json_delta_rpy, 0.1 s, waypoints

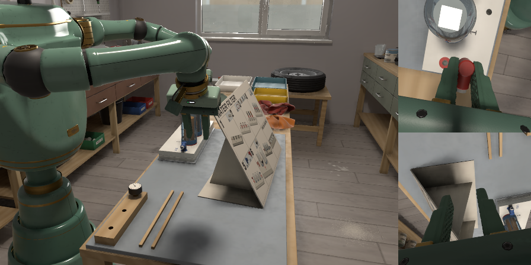R 595 -152 252, 0 34 -94, -100 0 0, 30. L 435 478 163, -1 -35 -94, -100 0 1, 16. Base. Camera 773 -874 539, -22 91 -36, 97 24 0

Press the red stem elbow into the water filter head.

{"right": {"position": {"x": 0.5, "y": -0.7, "z": 0.3}, "rotation": {"roll": -0.4, "pitch": -0.3, "yaw": -0.1}}, "left": {"position": {"x": 21.2, "y": 13.9, "z": -24.6}, "rotation": {"roll": 0.7, "pitch": -0.2, "yaw": 1.6}, "grip": 0.08}, "base": {"forward": -0.1, "left": -0.6, "turn_left": 0.0}}
